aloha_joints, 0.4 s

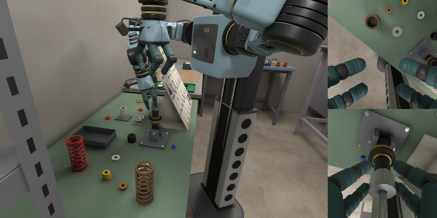R joints 95 21 -110 107 -74 71 -2, 335 -18 196, -27 4 -96, -15 -99 0, 27, tips 19 -22 131, 19 22 131, -19 25 131, -19 -25 132. L joints 104 66 -82 117 -75 105 -25, 400 260 395, 0 0 -100, 20 -98 0, 37, tips 19 26 111, 19 -26 111, -19 -26 111, -19 26 111. Torso joints 744. Base. Camera 522 732 511, -29 -87 -40, -95 30 3
[1.820, 1.160, -1.439, 2.048, -1.311, 1.837, -0.436, 0.33, 0.019, 0.026, 0.111, 0.019, -0.026, 0.111, -0.019, -0.026, 0.111, -0.019, 0.026, 0.111, 1.664, 0.375, -1.919, 1.863, -1.293, 1.242, -0.035, 0.24, 0.019, -0.022, 0.131, 0.019, 0.022, 0.131, -0.019, 0.025, 0.131, -0.019, -0.025, 0.132, 0.744, 0.000, 0.000, 0.000]

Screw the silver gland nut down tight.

[1.820, 1.159, -1.439, 2.046, -1.312, 1.838, -0.436, 0.33, 0.019, 0.026, 0.111, 0.019, -0.027, 0.111, -0.019, -0.027, 0.110, -0.019, 0.026, 0.111, 1.729, 0.589, -2.005, 2.129, -1.462, 0.981, 0.918, 0.24, 0.019, -0.022, 0.131, 0.019, 0.022, 0.130, -0.019, 0.002, 0.123, -0.019, -0.003, 0.124, 0.744, 0.000, 0.000, 0.000]
